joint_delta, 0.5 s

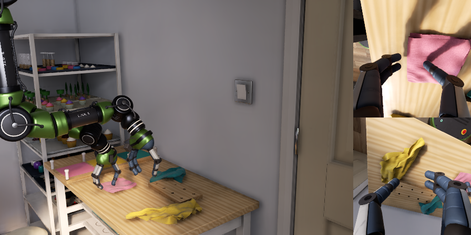R joints 4 -6 102 -36 -72 -113, 470 -307 942, 9 0 -100, -42 91 -3, 53, tips 0 -35 146, 12 34 147, -12 34 147. L joints -37 7 64 -29 -47 -125, 452 -17 805, -9 -1 -100, 100 5 -9, 46, tips 0 32 146, 12 -31 147, -12 -31 146. Torso joints 802. Base. Camera -134 -1303 1383, 59 78 -21, 80 -60 -3

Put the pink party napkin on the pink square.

R500500499500500500501t500500499i500501500m500501500 L500504482494512509501t500500500i500500500m500500500
